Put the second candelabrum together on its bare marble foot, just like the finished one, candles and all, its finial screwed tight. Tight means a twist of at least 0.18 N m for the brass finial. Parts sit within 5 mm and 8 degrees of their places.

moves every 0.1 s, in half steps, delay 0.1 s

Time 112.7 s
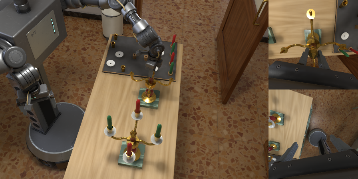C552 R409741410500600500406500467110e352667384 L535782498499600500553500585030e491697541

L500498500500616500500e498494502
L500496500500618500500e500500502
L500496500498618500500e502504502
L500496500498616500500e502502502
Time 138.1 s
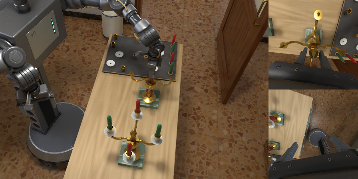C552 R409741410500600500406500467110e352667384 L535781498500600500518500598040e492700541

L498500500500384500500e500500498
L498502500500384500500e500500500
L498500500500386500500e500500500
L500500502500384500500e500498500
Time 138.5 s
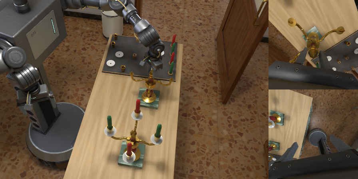C552 R409741410500600500406500467110e352667384 L535781498500600500433500574040e492700541

L500500502500384500500
L500500500500384500500e500502500
L500500500500384500500e500500500
L500498500500384500500e497494496
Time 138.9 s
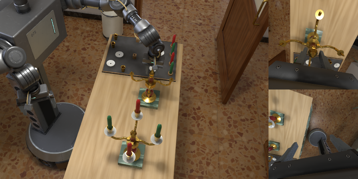C552 R409741410500600500406500467110e352667384 L535781498500600500401500512040e492701541

L498500500500384500500e500500498
L500500500500384500500e500502500
L500500500500410500500e500500502
L500500500500452500500
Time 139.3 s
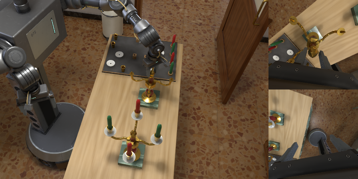C552 R409741410500600500406500467110e352667384 L535781497500600500423500436040e492700541

hold
hold
hold
L500500502500500500478
hold
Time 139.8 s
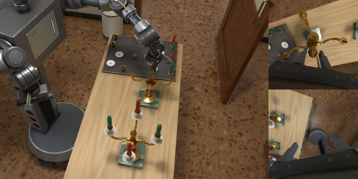C552 R409741410500600500406500467110e352667384 L535781497500600500438501421040e492700541

hold
hold
hold
hold
L498500498498524500500
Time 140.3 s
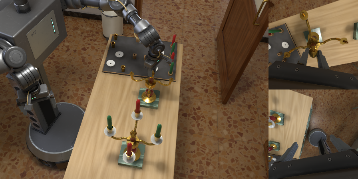C552 R409741410500600500406500467110e352667384 L535781498500600500439501421029e492700541

L498500498498566500500
L498498498500598500500
L498498498500612502500
L498498498500612502500e496490499
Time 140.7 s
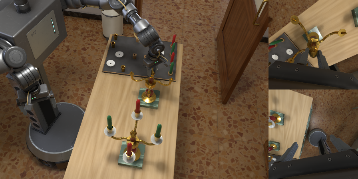C552 R409741410500600500406500467110e352667384 L535781498501600500414500449029e492698542

L498498498500612500500
L498498498500612500500e500500502
L498498498500612500500
L496498499500614500500e500500500
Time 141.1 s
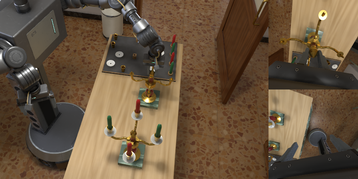C552 R409741410500600500406500467110e352667384 L535781498500600500403500525029e491697542

L496498499500614500500e500500502
L496498499500612500500
L496498499500610500500e500500500
L496498501500612500500
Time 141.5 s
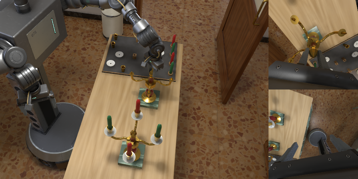C552 R409741410500600500406500467110e352667384 L535781498500600500458500591029e491696541

L496498501500612502500e500502502
L496498501500612502500e500502500
L496498501500612502500e500502500
L496498501500612500500e502504500
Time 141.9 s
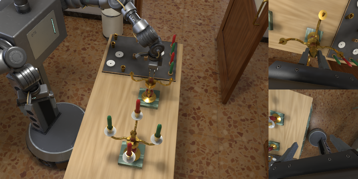C552 R409741410500600500406500467110e352667384 L535781498500600500534500594029e491696541

L498498500500612500500
L498498500500612500500e500500500
L498498500500610500500e502506500
L498498500500612502500
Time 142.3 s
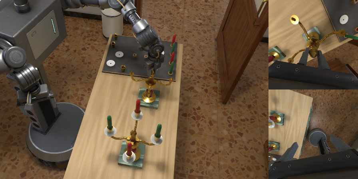C552 R409741410500600500406500467110e352667384 L535781497500600500586500551029e491696541

L498498502500612502500e500500500
L498498502500610500500
L498498500500610502500e500502502
L498498500500588502500
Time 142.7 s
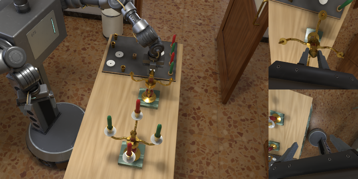C552 R409741410500600500406500467110e352667384 L535781497500600501597500476029e491696542

L498498500498548502500
L498498500500518500500
hold
L498498500
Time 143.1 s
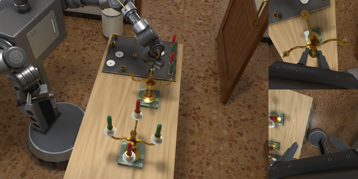C552 R409741410500600500406500467110e352667384 L535781497500600500581500441030e491696541

L498498500500508500500
L498498500500534500500
L498498500500560500500
L498498502500550500500
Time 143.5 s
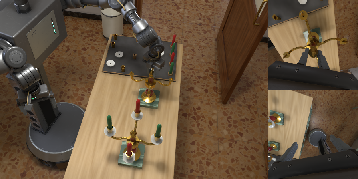C552 R409741410500600500406500467110e352667384 L535781497500600501575500434031e491695541

L498498502500524500500
hold
hold
hold
